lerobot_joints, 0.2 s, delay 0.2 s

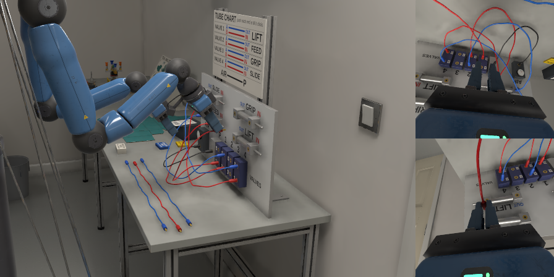R joints -11 10 117 -6 -93 9, 575 -145 292, 57 0 -82, 0 100 0, 11. L joints -18 -5 118 -10 -80 17, 505 116 210, 57 0 -82, 0 100 0, 19. Torso joints 820. Base. Camera 29 -1515 734, 34 89 -31, 94 -35 2
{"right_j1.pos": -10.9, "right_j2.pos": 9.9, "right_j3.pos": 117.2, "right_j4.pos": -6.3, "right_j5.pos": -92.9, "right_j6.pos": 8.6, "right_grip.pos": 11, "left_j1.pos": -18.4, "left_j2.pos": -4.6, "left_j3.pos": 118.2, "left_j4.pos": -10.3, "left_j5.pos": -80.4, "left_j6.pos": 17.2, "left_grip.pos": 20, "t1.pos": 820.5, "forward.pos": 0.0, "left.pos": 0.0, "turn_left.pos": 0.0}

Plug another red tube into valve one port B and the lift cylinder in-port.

{"right_j1.pos": -9.6, "right_j2.pos": 13.6, "right_j3.pos": 102.0, "right_j4.pos": -5.6, "right_j5.pos": -81.2, "right_j6.pos": 8.7, "right_grip.pos": 1, "left_j1.pos": -19.8, "left_j2.pos": -12.4, "left_j3.pos": 126.5, "left_j4.pos": -11.1, "left_j5.pos": -81.3, "left_j6.pos": 18.4, "left_grip.pos": 20, "t1.pos": 820.5, "forward.pos": 0.1, "left.pos": 0.0, "turn_left.pos": 0.0}
